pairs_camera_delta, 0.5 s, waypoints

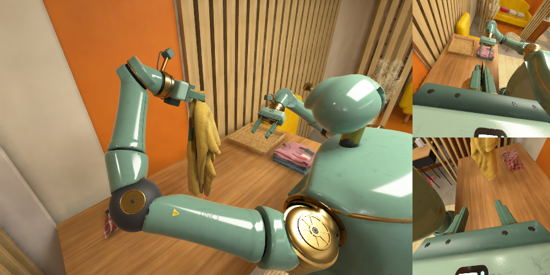R 242 -21 853, -58 80 -18, -67 -34 67, 60. L -21 -129 604, 69 8 72, 66 34 -67, 6. Base. Camera 1477, -6 -87 -50

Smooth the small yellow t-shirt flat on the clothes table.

R: position x=-53 y=-27 z=-30 rotation rx=-12.1 ry=-5.9 rz=+12.4 grip=+18 | L: position x=+6 y=+11 z=+10 grip=-3 | base forward=+0 left=+0 turn_left=+0.0
